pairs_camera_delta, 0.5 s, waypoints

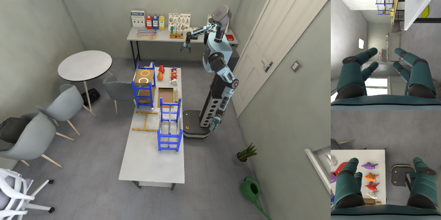R 265 -783 1836, -8 47 88, 99 10 4, 112, tips 19 -66 131, 19 66 131, -19 66 131, -19 -66 131. L 432 167 1258, -52 66 -55, -2 63 78, 35, tips 18 25 131, 19 -25 131, -19 -25 131, -19 25 131. Base. Camera 1262, 1 -60 -80

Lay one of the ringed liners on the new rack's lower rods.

R: position x=+0 y=+0 z=+0 rotation rx=+0.1 ry=-0.1 rz=+0.0 | L: position x=+0 y=+0 z=+0 grip=+1 thumb thumb_x=+0 thumb_y=+0 thumb_z=+0 index index_x=+0 index_y=+0 index_z=+0 middle middle_x=+0 middle_y=+0 middle_z=+0 ring ring_x=+0 ring_y=+0 ring_z=+0 | base forward=+14 left=-34 turn_left=+1.3
